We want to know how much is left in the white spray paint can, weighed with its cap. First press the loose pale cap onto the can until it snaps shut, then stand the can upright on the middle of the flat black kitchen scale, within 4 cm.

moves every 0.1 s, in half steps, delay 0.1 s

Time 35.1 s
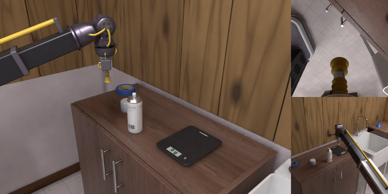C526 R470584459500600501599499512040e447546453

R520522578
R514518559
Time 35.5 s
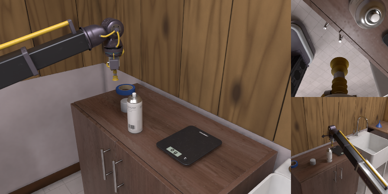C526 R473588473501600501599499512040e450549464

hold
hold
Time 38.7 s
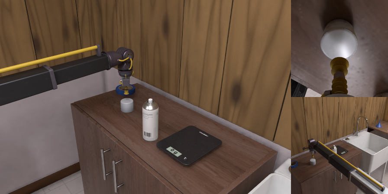C526 R478630526500600501599499511040e456587512

R499534503500500500460
R500528500
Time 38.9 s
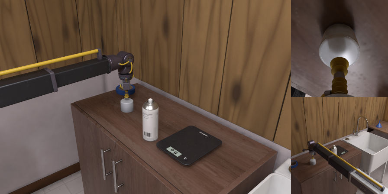C526 R478633526501600501599499511040e456590512

R502522499
R502516499
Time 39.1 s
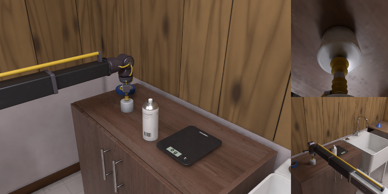C526 R478636526500600501599499511000e456592512

R500510500
R500508500
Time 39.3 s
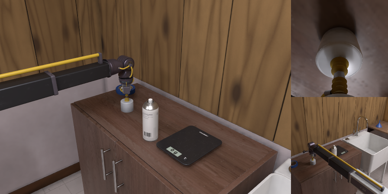C526 R478637526501600501599499511000e456592512

hold
hold
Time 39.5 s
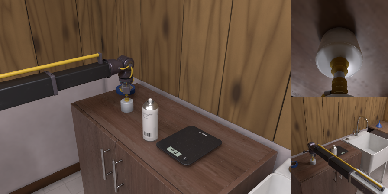C526 R478637526501600501599499511000e456592512

hold
hold
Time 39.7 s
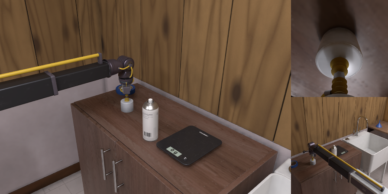C526 R478637526501600501599499511000e456593512

R500494500
R500480500
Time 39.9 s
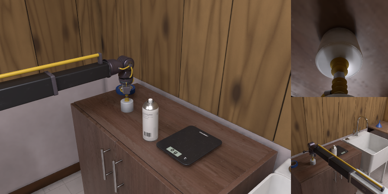C526 R478637526501600501599499511000e456592512

R502460499
R501446497
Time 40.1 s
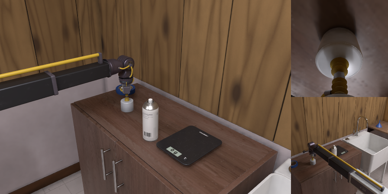C526 R478635526500600501599499511000e456589512

R502450499
R502460499
